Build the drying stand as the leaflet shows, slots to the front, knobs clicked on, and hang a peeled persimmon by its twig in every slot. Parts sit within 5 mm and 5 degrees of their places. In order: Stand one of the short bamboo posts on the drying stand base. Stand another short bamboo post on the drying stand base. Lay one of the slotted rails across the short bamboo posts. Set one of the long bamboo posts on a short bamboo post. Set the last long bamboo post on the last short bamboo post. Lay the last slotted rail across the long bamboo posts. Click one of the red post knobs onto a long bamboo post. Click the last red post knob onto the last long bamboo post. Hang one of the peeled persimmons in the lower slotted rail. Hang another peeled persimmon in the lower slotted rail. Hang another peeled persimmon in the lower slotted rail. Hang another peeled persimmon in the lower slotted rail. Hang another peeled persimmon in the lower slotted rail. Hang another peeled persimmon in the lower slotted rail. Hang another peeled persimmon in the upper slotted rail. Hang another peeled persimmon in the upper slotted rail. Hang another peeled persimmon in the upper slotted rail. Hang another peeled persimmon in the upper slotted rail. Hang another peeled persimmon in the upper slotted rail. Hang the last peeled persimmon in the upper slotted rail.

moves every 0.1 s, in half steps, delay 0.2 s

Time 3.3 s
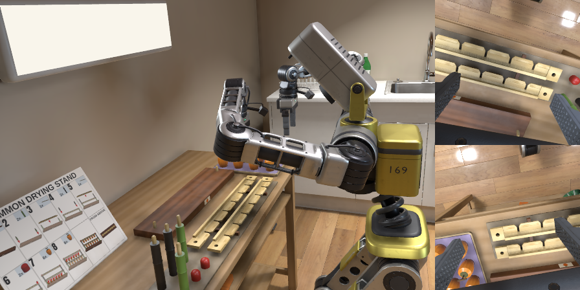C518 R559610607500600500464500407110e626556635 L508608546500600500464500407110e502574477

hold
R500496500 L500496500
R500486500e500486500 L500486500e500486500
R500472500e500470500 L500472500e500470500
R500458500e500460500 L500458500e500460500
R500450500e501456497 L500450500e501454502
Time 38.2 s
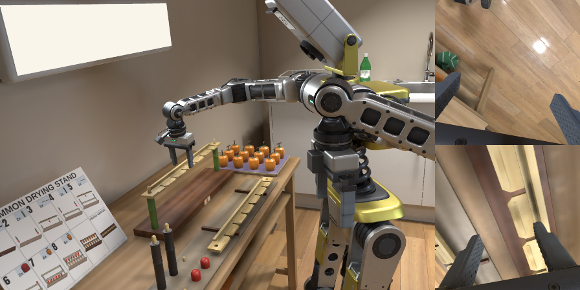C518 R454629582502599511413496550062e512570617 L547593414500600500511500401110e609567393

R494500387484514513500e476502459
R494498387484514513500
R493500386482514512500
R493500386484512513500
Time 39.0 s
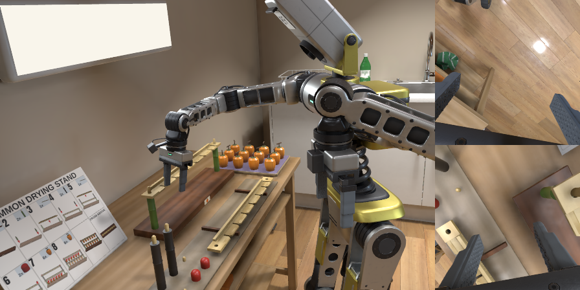C518 R451629529482598488428495569062e501574594 L547593414500600500511500401110e609567393

R494498387483514514500
R492496388484514513500
R493496393484512513500
R495498408488510510500
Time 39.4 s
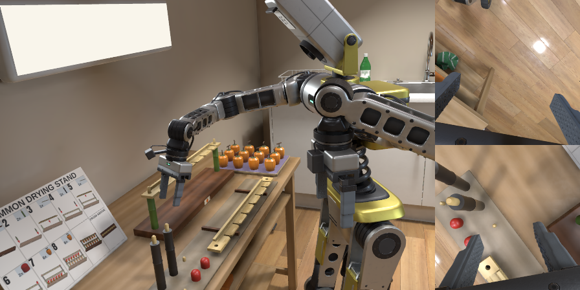C518 R450628504472594479436498577062e498576578 L547593414500600500511500401110e609567393

R496500431491508508500
R497500462494504506500
hold
hold
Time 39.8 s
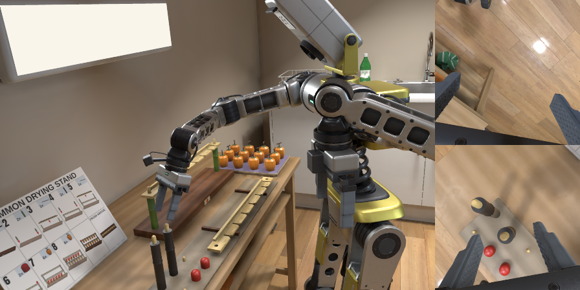C518 R449628487464590474442500581062e499577567 L547593414500600500511500401110e609567393

hold
hold
hold
R500526500500500500490
R500550500
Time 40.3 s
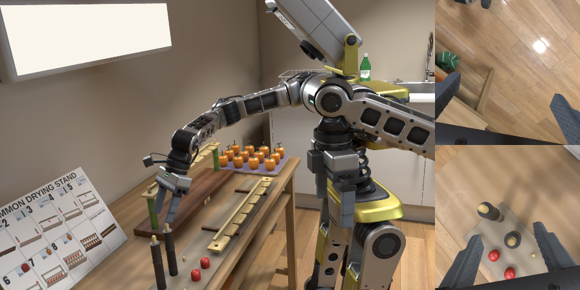C518 R449628486463589474442500581062e499577566 L547593414500600500511500401110e609567393

R498556501
R499550503
R501546502
R502538499
